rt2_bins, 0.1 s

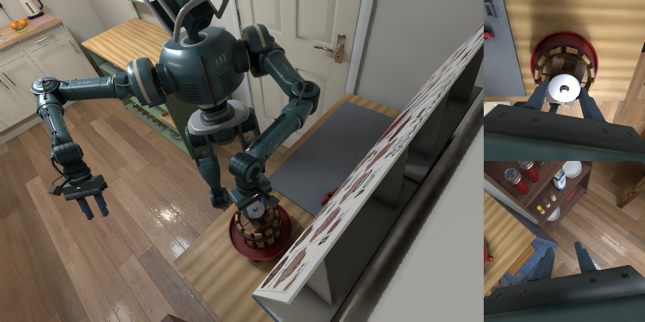R 407 -469 1059, 49 -6 -87, -13 -99 0, 40. L 544 16 1017, 0 0 -100, 28 -96 0, 57. Base. Camera 924 -15 1701, -64 5 -76, 26 95 -16

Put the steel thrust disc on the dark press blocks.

0 128 128 128 128 128 128 162 128 128 126 128 128 128 146 128 128 128
